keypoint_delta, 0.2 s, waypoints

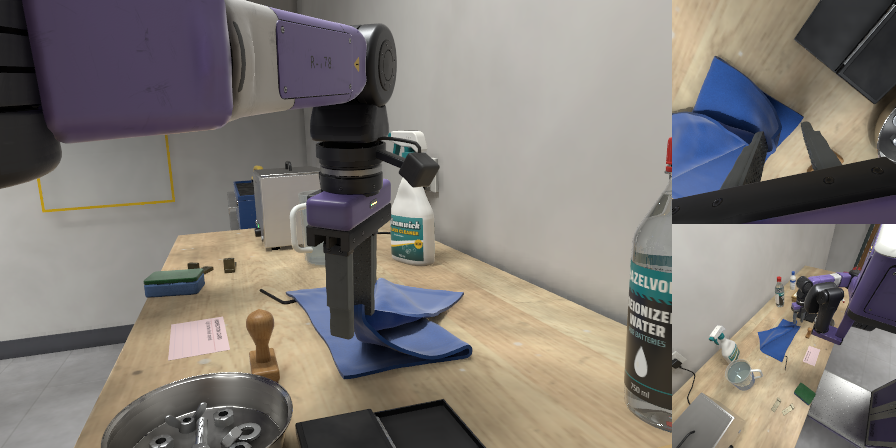R 9 192 502, -3 99 13, -46 10 -88, 46. Camera 1140, -1 18 98, 100 5 0

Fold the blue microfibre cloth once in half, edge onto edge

R499483498499500499499500499
